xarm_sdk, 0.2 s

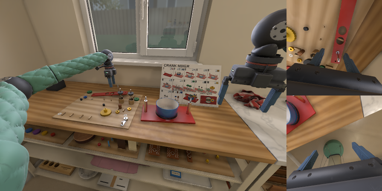R 556 -147 261, 0 0 -100, 0 -100 0, 110. L 821 566 120, 0 -7 -100, 95 31 -2, 62. Base. Camera 146 36 463, 82 33 -48, 37 -93 0
right.set_servo_cartesian([556.3, -146.6, 261.3, 179.9, 0.1, 0.0])
right.set_gripper_position(850)
left.set_servo_cartesian([821.4, 566.3, 120.4, -178.6, 3.8, 108.0])
left.set_gripper_position(477)
base.move(0.0, 0.0, 0.0)

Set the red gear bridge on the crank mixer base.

right.set_servo_cartesian([556.4, -146.7, 261.3, 179.9, 0.1, 0.0])
left.set_servo_cartesian([822.5, 602.0, 88.2, -178.5, 3.9, 110.5])
